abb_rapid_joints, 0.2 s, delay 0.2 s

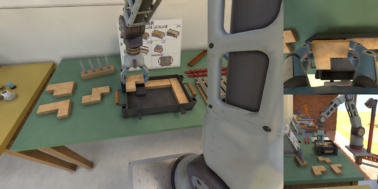R joints -18 22 114 0 44 108, 763 154 103, 0 0 -100, 0 -100 0, 91, tips 18 -55 147, 18 52 147, -18 52 147, -18 -55 146. Torso joints 355. Base. Camera 308 179 503, 65 -9 -76, -14 -99 0
MoveAbsJ [-18.3,21.7,113.8,0.1,44.2,108.1], vmax, fine, tool0;
g_MoveTo 91.3;
Set_thumb [18.4,-54.8,147.4];
Set_index [18.4,52.5,146.9];
Set_middle [-18.4,52.4,147.0];
Set_ring [-18.4,-54.9,146.5];
Set_torso [355.0];
Set_base [0.0,0.0,0.0];

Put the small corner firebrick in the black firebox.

MoveAbsJ [-18.1,22.5,114.3,0.2,42.9,107.8], vmax, fine, tool0;
g_MoveTo 76.4;
Set_thumb [18.4,-25.9,145.4];
Set_index [18.4,5.6,137.9];
Set_middle [-18.4,5.5,138.0];
Set_ring [-18.4,-4.9,137.5];
